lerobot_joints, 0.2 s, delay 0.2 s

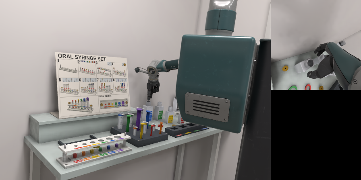R joints 107 70 -123 66 -114 60 -107, 554 -633 162, 0 0 -100, 40 -92 0, 66, tips 16 3 125, 23 86 126, 6 83 125, -10 40 66, -21 40 59. Torso joints 754. Base. Camera -87 645 411, 50 -85 -15, -85 -52 10
{"j1.pos": 106.7, "j2.pos": 70.2, "j3.pos": -123.4, "j4.pos": 65.8, "j5.pos": -113.7, "j6.pos": 60.3, "j7.pos": -107.3, "grip.pos": 69, "thumb_x.pos": 15.5, "thumb_y.pos": 3.5, "thumb_z.pos": 125.1, "index_x.pos": 23.4, "index_y.pos": 86.2, "index_z.pos": 125.6, "middle_x.pos": 6.1, "middle_y.pos": 83.1, "middle_z.pos": 125.4, "ring_x.pos": -9.8, "ring_y.pos": 40.1, "ring_z.pos": 65.7, "little_x.pos": -21.1, "little_y.pos": 39.5, "little_z.pos": 59.3, "t1.pos": 754.0, "forward.pos": 0.0, "left.pos": 0.0, "turn_left.pos": 0.0}

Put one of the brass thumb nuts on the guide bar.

{"j1.pos": 106.7, "j2.pos": 70.2, "j3.pos": -123.4, "j4.pos": 65.9, "j5.pos": -113.7, "j6.pos": 60.3, "j7.pos": -107.3, "grip.pos": 55, "thumb_x.pos": 14.8, "thumb_y.pos": 7.8, "thumb_z.pos": 124.3, "index_x.pos": 23.5, "index_y.pos": 78.5, "index_z.pos": 125.6, "middle_x.pos": 6.1, "middle_y.pos": 77.0, "middle_z.pos": 125.4, "ring_x.pos": -9.9, "ring_y.pos": 40.2, "ring_z.pos": 65.8, "little_x.pos": -20.9, "little_y.pos": 39.5, "little_z.pos": 59.3, "t1.pos": 754.0, "forward.pos": 0.0, "left.pos": -0.1, "turn_left.pos": 0.0}
